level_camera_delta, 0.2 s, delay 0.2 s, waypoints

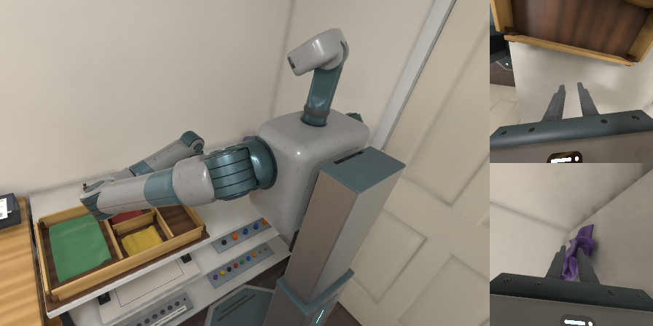R 247 810 1448, 4 32 94, 24 91 -32, 27. L -96 754 902, 13 96 23, -84 -1 55, 30. Base. Camera 855, 7 56 83, 99 -12 0

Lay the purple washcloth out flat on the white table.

R500500504500501499500 L500500500500500500500 B500500500
